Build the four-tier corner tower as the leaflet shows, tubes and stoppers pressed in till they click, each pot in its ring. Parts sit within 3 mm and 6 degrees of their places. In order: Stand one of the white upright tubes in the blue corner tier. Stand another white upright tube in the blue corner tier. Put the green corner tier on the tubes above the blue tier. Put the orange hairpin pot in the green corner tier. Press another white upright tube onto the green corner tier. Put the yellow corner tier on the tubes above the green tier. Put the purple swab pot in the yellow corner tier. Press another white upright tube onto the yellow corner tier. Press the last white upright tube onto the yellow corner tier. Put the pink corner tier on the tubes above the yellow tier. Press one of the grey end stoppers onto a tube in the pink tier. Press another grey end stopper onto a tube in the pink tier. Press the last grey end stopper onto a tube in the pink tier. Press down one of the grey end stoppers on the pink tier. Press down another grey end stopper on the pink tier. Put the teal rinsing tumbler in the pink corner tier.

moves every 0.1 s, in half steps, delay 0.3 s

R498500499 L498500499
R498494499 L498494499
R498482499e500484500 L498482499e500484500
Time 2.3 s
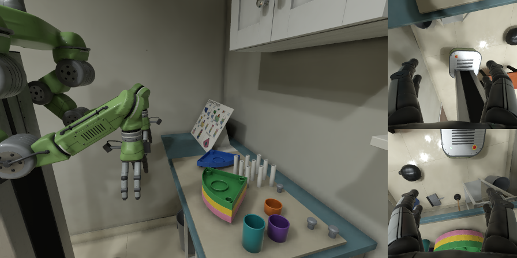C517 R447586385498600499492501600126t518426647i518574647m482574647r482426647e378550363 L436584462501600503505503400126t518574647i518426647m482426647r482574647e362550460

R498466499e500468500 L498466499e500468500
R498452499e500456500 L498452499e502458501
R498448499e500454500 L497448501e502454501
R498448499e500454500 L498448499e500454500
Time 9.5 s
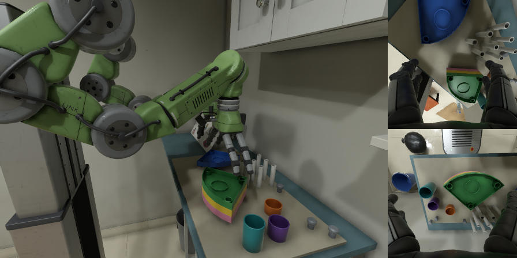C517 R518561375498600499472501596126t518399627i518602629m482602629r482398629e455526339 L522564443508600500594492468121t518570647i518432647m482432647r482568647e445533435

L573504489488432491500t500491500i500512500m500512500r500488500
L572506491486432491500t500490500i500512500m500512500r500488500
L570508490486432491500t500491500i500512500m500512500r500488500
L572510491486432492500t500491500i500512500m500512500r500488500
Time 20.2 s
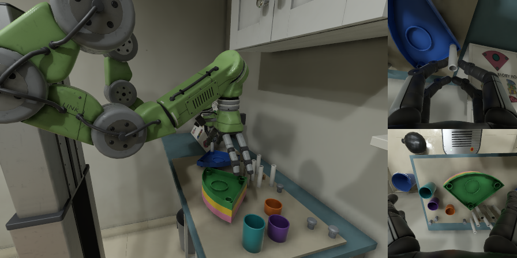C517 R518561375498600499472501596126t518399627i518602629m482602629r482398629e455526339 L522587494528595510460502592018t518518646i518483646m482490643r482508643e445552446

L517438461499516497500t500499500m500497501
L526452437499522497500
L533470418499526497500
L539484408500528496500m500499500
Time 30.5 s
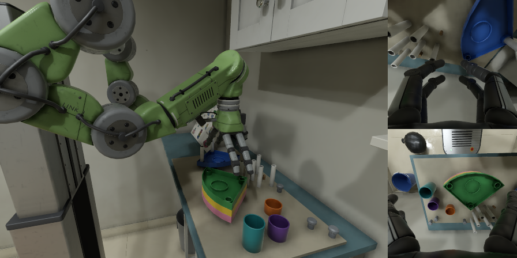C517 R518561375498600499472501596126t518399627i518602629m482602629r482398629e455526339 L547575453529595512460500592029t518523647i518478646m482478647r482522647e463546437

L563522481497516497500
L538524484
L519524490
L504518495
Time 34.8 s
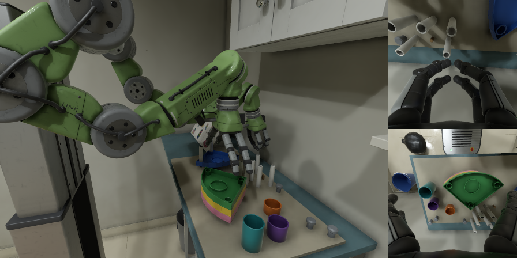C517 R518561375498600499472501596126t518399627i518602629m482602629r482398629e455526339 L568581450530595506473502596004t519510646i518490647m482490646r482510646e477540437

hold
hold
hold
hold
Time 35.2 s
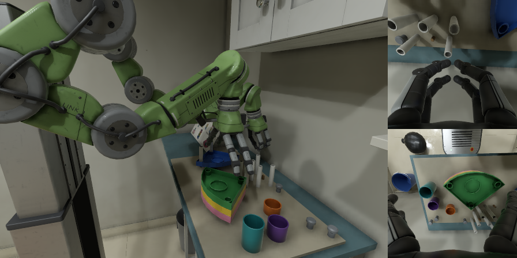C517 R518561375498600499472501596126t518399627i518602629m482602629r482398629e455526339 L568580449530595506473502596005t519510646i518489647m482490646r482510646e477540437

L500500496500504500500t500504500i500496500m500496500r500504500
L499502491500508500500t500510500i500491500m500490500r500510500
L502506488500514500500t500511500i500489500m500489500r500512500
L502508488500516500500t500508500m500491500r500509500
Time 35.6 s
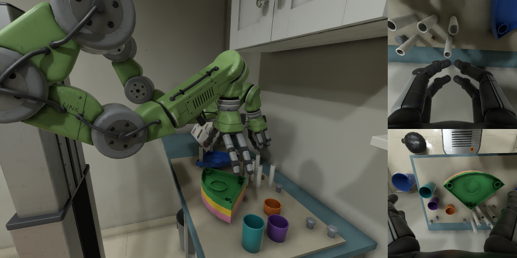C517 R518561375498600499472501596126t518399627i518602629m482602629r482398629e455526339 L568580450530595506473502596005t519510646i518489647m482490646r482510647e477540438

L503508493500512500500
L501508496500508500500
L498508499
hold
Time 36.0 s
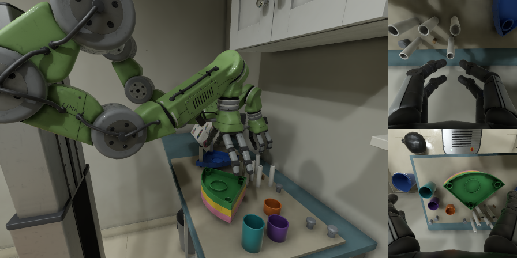C517 R518561375498600499472501596126t518399627i518602629m482602629r482398629e455526339 L569582447530595503483502598027t519522646i518479647m482479646r482521647e477540437

hold
hold
L497512497
L497526497
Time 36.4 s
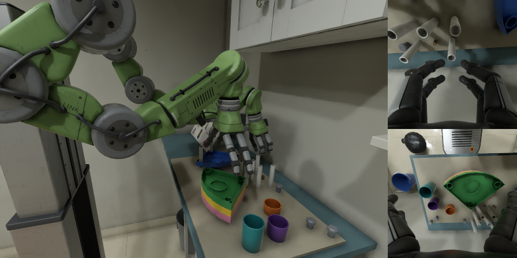C517 R518561375498600499472501596126t518399627i518602629m482602629r482398629e455526339 L569584447530595503485502599028t519522646i518478647m482477646r482522647e477541437

L497530497
L499522497t500498500i500503500m500502500r500497500
L499514497t500492500i500506500m500508500r500492500
L498508499t500495500m500510500r500495500
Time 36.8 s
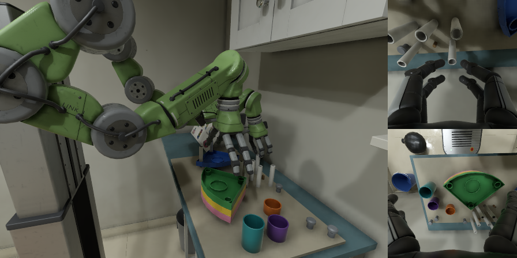C517 R518561375498600499472501596126t518399627i518602629m482602629r482398629e455526339 L569587447530595503485502599028t519522646i518478647m482477646r482522647e476541437

Lt500495500i500506500m500505500r500495500
Li500503500m500502500
Lt500490496i500515494m500513494r500485494
Lt500477489i500532482m500531483r500469483
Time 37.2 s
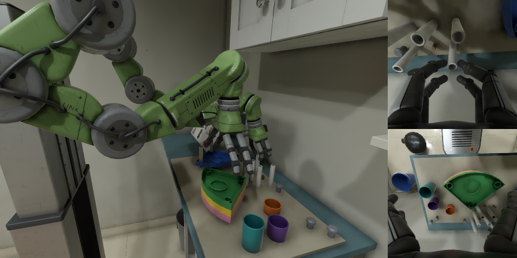C517 R518561375498600499472501596126t518399627i518602629m482602629r482398629e455526339 L569590446530595503485502599017t519517646i518483647m482485647r482517647e476542437

Lt500468480i500544468m500541470r500459470
Lt500468480i500544468m500534474r500466474
Lt500468480m500534475r500466475
L496494499t500471483i500542472m500531478r500469478
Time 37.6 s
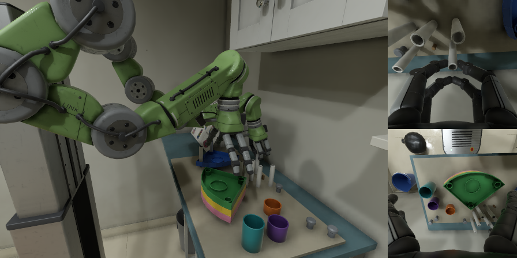C517 R518561375498600499472501596126t518399627i518602629m482602629r482398629e455526339 L569590447530595503485502599010t519513645i518487646m482495642r482505642e476542437

L496488500t500477488i500535479m500524485r500475485
L496476500t500483493i500527487m500517492r500483492
L496464505t500486495i500522490m500512495r500487495
L489448517500494500500t499485494m500513494r500487494
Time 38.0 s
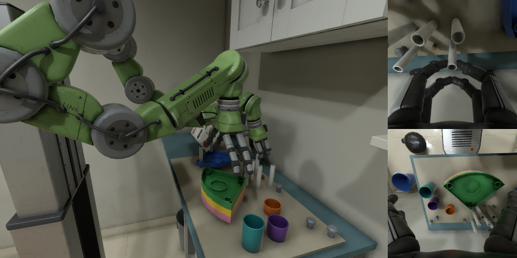C517 R518561375498600499472501596126t518399627i518602629m482602629r482398629e455526339 L569590446530595503485502599010t519512645i518487645m482495642r482505642e476542437

L478440535500488500500
L460444560499482502500t500484492i500523489m500514492r500486492
L445454584499480502500t500481491i500526487m500517490r500483490
L436470596500478500500t500479489i500529484m500520488r500480488
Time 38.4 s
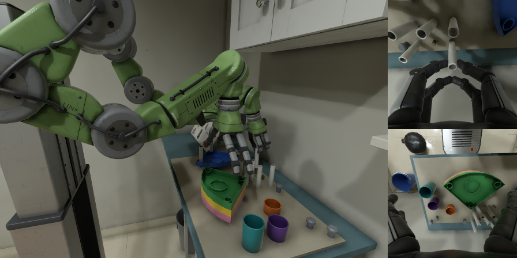C517 R518561375498600499472501596126t518399627i518602629m482602629r482398629e455526339 L568581449531595503482502598011t519514646i518486646m482495643r482505643e476541438

L437484594500476500500t500477488i500533482m500523486r500477486
L446504580501480503500t500475486i500536479m500526483r500474483
L458520565501486503500t500472484i500539475m500529480r500471480
L476530540501492503500
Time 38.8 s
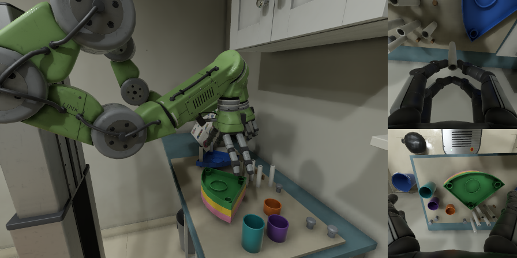C517 R518561375498600499472501596126t518399627i518602629m482602629r482398629e455526339 L556573468530595508466503594010t519513646i518486646m482495643r482505643e469542444

L489532517t500478488i500532482m500523486r500478486
L497524503t500484493i500524489m500514493r500486493
L498514499t500488495i500518492m500509496r500491496
Li500519492
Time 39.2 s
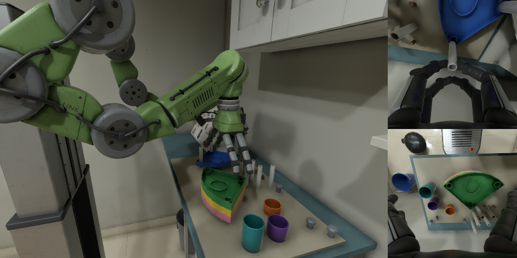C517 R518561375498600499472501596126t518399627i518602629m482602629r482398629e455526339 L550577477528595510460502592010t519513646i518487646m482495643r482505643e466544446

Lm500510495
hold
hold
L498500499i500518492m500509495
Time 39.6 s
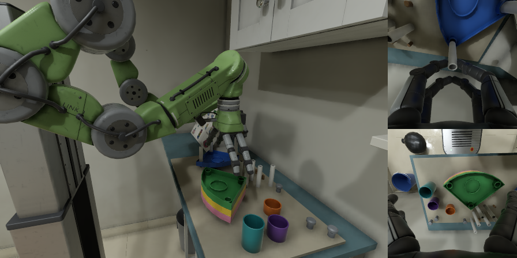C517 R518561375498600499472501596126t518399627i518602629m482602629r482398629e455526339 L550580478528595510460502592011t519513646i518486646m482494643r482506643e466545446

L497502497
L497506497
L498508499
L498508499
L498508499
L498510499
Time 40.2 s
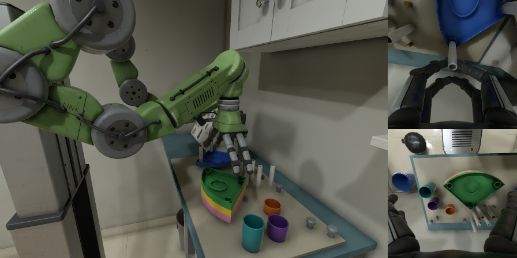C517 R518561375498600499472501596126t518399627i518602629m482602629r482398629e455526339 L550581477528595510460502592011t519513646i518486646m482494643r482505643e465545446

L498498499t499484492i501523489m500515492r500486492
Lt499482491i501526487m500517490r500483490
Lt500482491i501526487m500517491r500483491
hold
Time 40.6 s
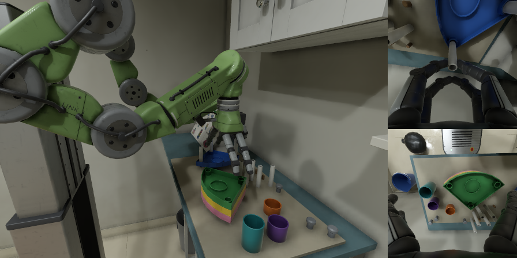C517 R518561375498600499472501596126t518399627i518602629m482602629r482398629e455526339 L550582477528595510460502592011t519513646i518486646m482494643r482505643e465546446

hold
hold
L496494499t500484493i501523489m500514493r500486493
L498490499t500487494i501519492m500510495r500490495
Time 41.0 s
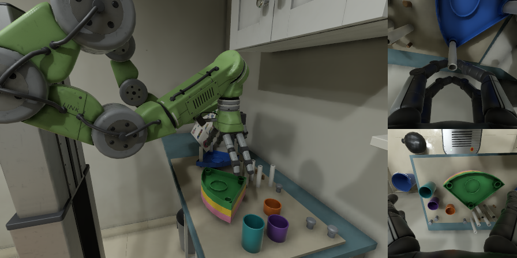C517 R518561375498600499472501596126t518399627i518602629m482602629r482398629e455526339 L551582477528595510460502592011t519513646i518486646m482494643r482505643e465546446

L500490500
L498492499
hold
hold
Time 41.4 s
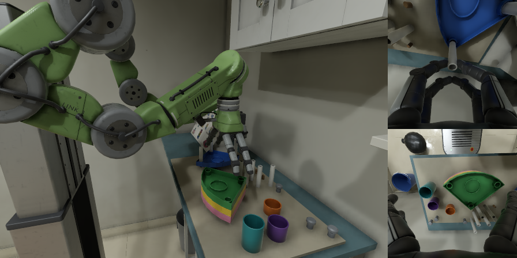C517 R518561375498600499472501596126t518399627i518602629m482602629r482398629e455526339 L550581477528595510460502592011t519513646i518486646m482494643r482505643e465545446

L498498499
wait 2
L498500499
L498502499
L498502499498500499500
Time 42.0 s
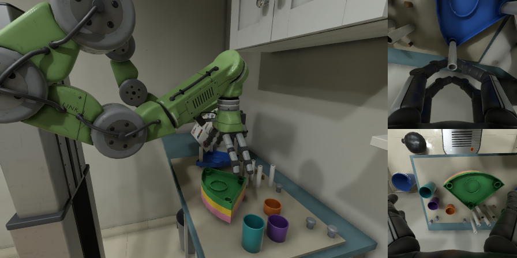C517 R518561375498600499472501596126t518399627i518602629m482602629r482398629e455526339 L550580477528595510460502592011t519513646i518486646m482494643r482505643e465545446

L498502499
L498502499
hold
L498500499
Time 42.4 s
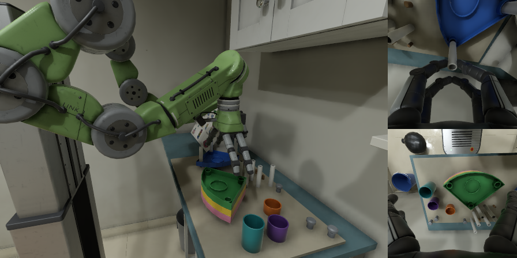C517 R518561375498600499472501596126t518399627i518602629m482602629r482398629e455526339 L550581477528595510460502592011t519513646i518486646m482494643r482505643e465545446

L499502497
hold
L498502499
L498502499
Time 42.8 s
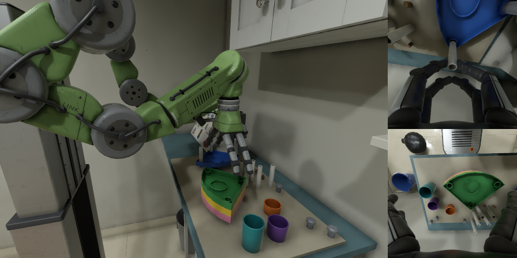C517 R518561375498600499472501596126t518399627i518602629m482602629r482398629e455526339 L550582477528596510460503592011t519513646i518486646m482494643r482505643e465545446

L498504499
L497506497
L496506499
L496506499
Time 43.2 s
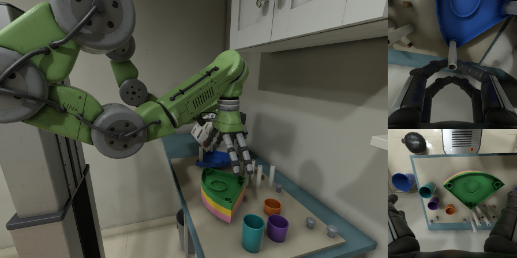C517 R518561375498600499472501596126t518399627i518602629m482602629r482398629e455526339 L550583477528595510460502592011t519513646i518486646m482494643r482505643e465546446

L498506499
L499508497
L499508497
L498508499
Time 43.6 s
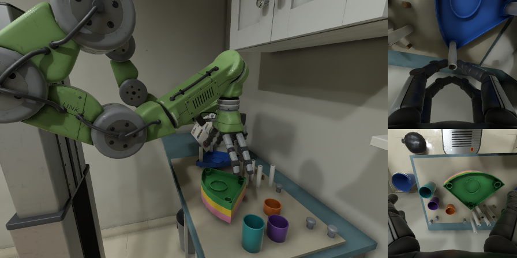C517 R518561375498600499472501596126t518399627i518602629m482602629r482398629e455526339 L550584477528596510460503592011t519513646i518486646m482494643r482505643e464546446

L498508499
L497508501
L498508499
L498498499t499484492i501525488m500516492r500485492
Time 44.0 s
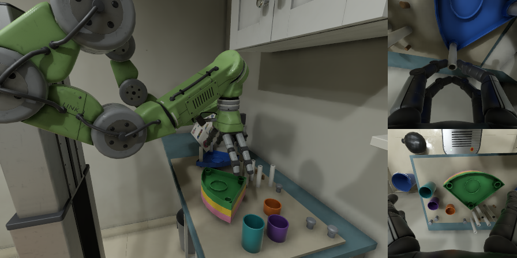C517 R518561375498600499472501596126t518399627i518602629m482602629r482398629e455526339 L550586477528595510460502592011t519513646i518486646m482494643r482505643e464547446

Lt499482491i501528486m500519490r500482490
Li501528486
Li501528486m500518490
Li501527486
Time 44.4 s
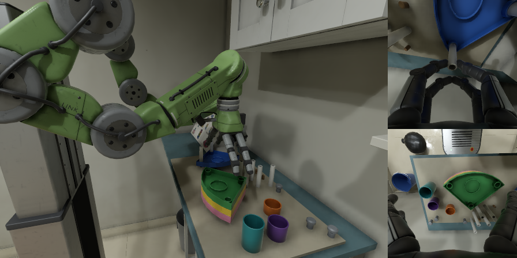C517 R518561375498600499472501596126t518399627i518602629m482602629r482398629e455526339 L550586477528596510460503592011t518513646i518486646m482495643r482505643e464547446

hold
Rt500502502i500498501m500498501r500502501 Lt500484493i501524489m500515492r500485492
R514500497501498498500t500508507i500492505m500492505r500508505 Lt500493497i500510496m500507497r500493497
R534502494501498496500t500512510i500487508m500487508r500513508 L498500499t500501500i500500501m500499500r500501500
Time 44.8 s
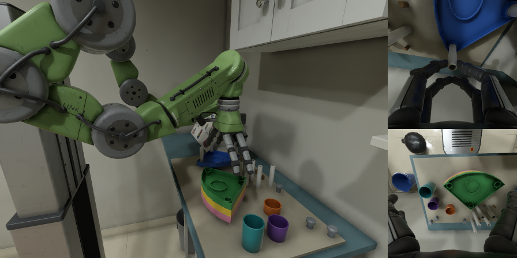C517 R518561375498600499472501596126t518399627i518602629m482602629r482398629e455526339 L550587477528596510460503592010t518513646i518486646m482495643r482505643e464547446

R560502488503496493500t500511509i500488507m500488507r500511507 Lt500501500i500499500
R578502485504492491500t500513509i500490506m500490506r500510506 Lt500502500i500499500m500499500r500501500
R596502483504492489500t500512508i500490506m500490506r500510506 Lt500502500i500498499m500498500r500502500
R606502484505492487500t500511507i500488508m500488508r500513508 Lt500504499i500496499m500495500r500505500
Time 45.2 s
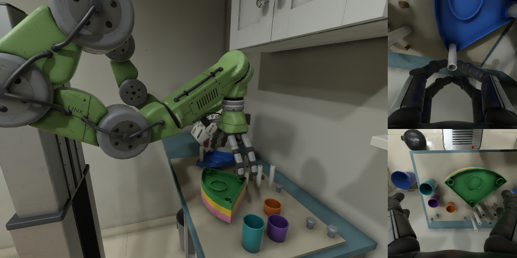C517 R525562374501600500470500595126t518410636i518591636m482591636r482409636e459527341 L550586477528595510460503592014t518515646i518485647m482493643r482507644e464547446

R608504485506490485500t500509505i500489507m500489507r500512507e565510514 Lt500506500i500493500m500489502r500511502
R606506484504490482500t500508503i500489505m500489505r500511505e561504508 Li500495500m500489502r500512502
R598506484504492484500t500507501i500488502m500488502r500511502 L497482497m500491502r500510502
R589506484505492487500t500505500i500489501m500489501r500511501 L498462495t500502500i500498500m500494501
